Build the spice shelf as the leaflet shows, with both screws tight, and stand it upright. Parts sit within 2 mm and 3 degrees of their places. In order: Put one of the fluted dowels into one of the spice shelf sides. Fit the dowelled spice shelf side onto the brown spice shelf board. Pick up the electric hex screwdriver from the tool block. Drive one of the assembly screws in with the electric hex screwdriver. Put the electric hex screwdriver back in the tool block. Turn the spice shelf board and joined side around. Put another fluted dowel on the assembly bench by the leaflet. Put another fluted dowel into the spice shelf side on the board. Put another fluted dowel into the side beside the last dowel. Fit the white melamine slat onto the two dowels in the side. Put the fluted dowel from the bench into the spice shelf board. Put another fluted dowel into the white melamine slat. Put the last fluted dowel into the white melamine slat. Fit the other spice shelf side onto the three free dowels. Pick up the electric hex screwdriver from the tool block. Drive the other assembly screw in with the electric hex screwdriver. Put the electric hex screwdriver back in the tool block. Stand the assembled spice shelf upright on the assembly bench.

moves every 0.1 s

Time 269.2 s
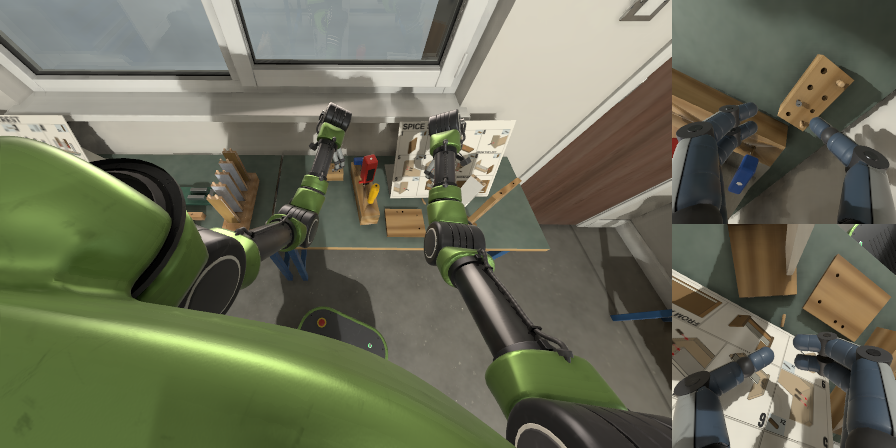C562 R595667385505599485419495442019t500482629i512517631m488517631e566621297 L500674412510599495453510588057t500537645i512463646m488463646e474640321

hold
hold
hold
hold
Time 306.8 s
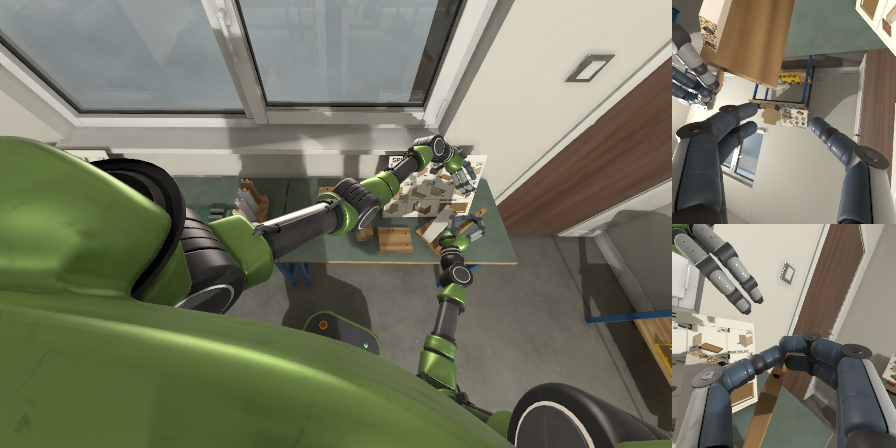C562 R619671346566476571560461430000t500492630i512504629m488507631e553660219 L621662374572554457545511589057t500537645i512463646m488463646e511617323

R500501498507500497500
R500500498504500498500
hold
R499499499
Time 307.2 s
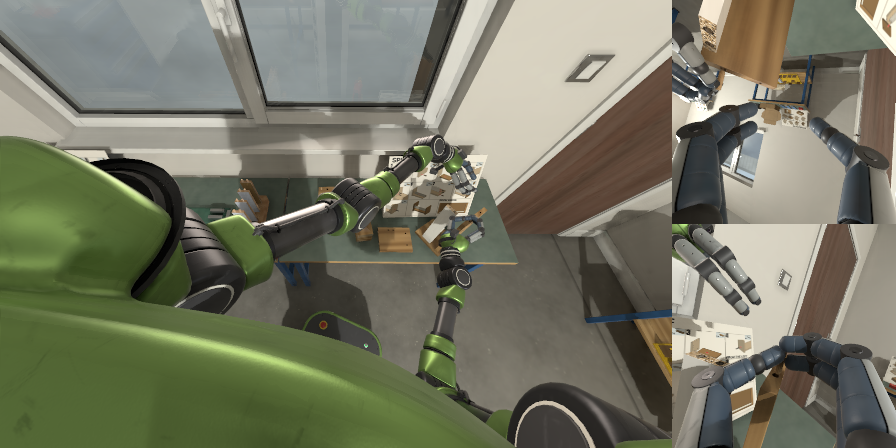C562 R619671346566471570560463429000t500492630i512504629m488507631e554660219 L621662374572554457545511589057t500537645i512463646m488463646e511617323

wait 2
R499500500
R499501500501500501500
R499503500
R498503499
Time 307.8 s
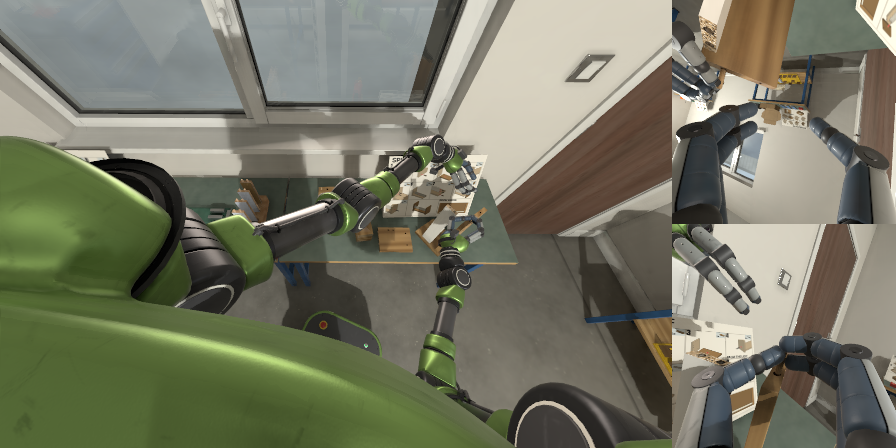C562 R620671346566471570560464428000t500492630i512504629m488507631e554660220 L621662374572554457545511589057t500537645i512463646m488463646e511617323

R498503499
R498503499
hold
R499501500
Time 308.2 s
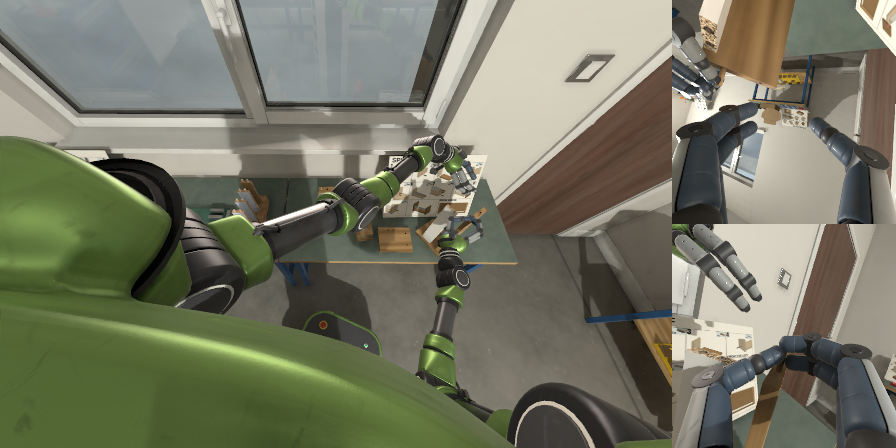C562 R619672346566471569560465428000t500492630i512504629m488507631e554660220 L621662374572554457545511589057t500537645i512463646m488463646e511617323

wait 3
Rt500502499m500498499
Rt500499500m500499500
Rt500498500i500502500m500502500
R499500499t500497500i500503500m500503500
Rt500495500i500505500m500505500
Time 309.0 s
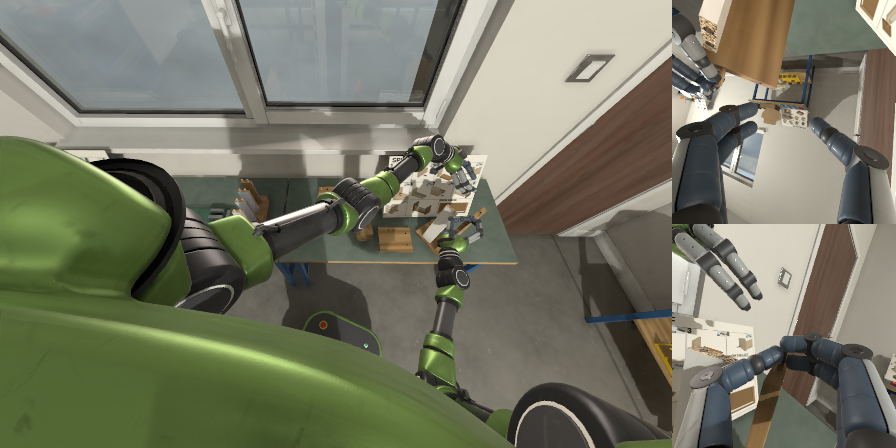C562 R619673346566472570560465428000t500491630i512505629m488509631e554660220 L621662374572554457545511589057t500537645i512463646m488463646e511617323

Rt500492500i500509501m500508500
Rt500489500i500513501m500510500
hold
Rt500495499
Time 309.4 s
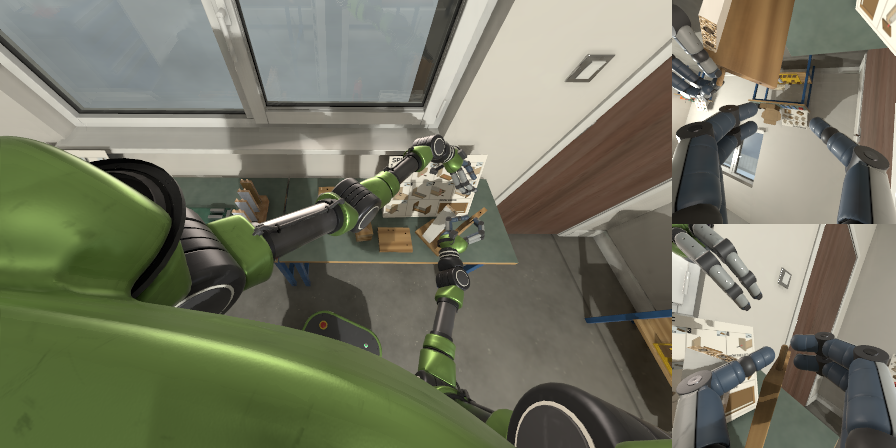C562 R619673346566472569560465428019t500481630i512517630m488518631e554660220 L621662374572554457545511589057t500537645i512463646m488463646e511617323

hold
Rm500501499
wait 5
R498497498
R495494495
